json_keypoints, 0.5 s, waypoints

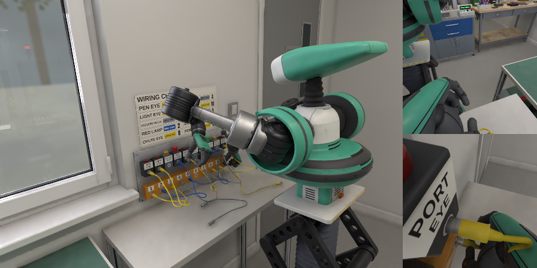R 591 -165 86, 45 31 -84, -2 -93 -35, 0, tips 17 38 106, 19 60 108, 6 45 63, -10 43 56, -22 41 51. L 373 251 279, 7 53 -84, 100 1 9, 13, tips 18 -27 106, 17 -67 107, 7 -43 74, -10 -40 66, -21 -39 59. Base. Camera -371 810 666, 74 -61 -27, -65 -76 -5
{"right": {"points": [537.2, -201.7, 186.3, 591.3, -155.3, 89.3, 591.0, -174.0, 82.2], "thumb": [16.5, 37.6, 105.6], "index": [19.5, 60.1, 107.6], "middle": [6.0, 44.8, 62.8], "ring": [-10.0, 43.3, 55.7], "little": [-21.6, 41.4, 51.2]}, "left": {"points": [364.6, 186.9, 379.9, 389.3, 251.1, 280.2, 356.6, 250.8, 277.3], "thumb": [17.5, -27.1, 106.1], "index": [17.3, -66.5, 107.2], "middle": [6.6, -43.4, 73.7], "ring": [-9.6, -40.2, 65.8], "little": [-21.0, -38.8, 59.4]}, "base": [0.0, 0.0, 0.000]}

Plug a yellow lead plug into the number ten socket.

{"right": {"points": [535.7, -201.6, 189.1, 588.5, -155.5, 91.2, 588.1, -174.2, 84.2], "thumb": [18.9, 46.4, 100.9], "index": [20.1, 50.0, 102.6], "middle": [6.0, 44.6, 63.5], "ring": [-10.3, 42.8, 55.8], "little": [-21.0, 40.7, 51.5]}, "left": {"points": [363.4, 187.3, 380.5, 389.0, 251.0, 280.7, 356.3, 251.2, 277.8], "thumb": [17.5, -26.9, 106.1], "index": [17.2, -66.2, 107.9], "middle": [6.6, -43.9, 73.2], "ring": [-9.6, -40.2, 65.0], "little": [-21.5, -39.5, 58.6]}, "base": [-0.1, -0.8, -0.001]}
